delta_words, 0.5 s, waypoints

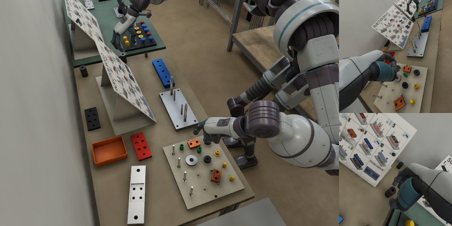R -238 785 1153, 0 100 -1, -87 0 -50, 46, tips 21 25 153, 33 91 155, 9 93 155. L 163 745 491, 0 100 0, 91 0 -42, 0, tips 44 -96 117, 40 -137 149, 8 -50 80. Base. Camera 885, 0 76 65, 100 0 0

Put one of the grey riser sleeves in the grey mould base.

R left 15 up 1 away 1 cw 2 open 1t500499500i500501500m500499499 L right 0t500499500i500500500m500500500 B500500500
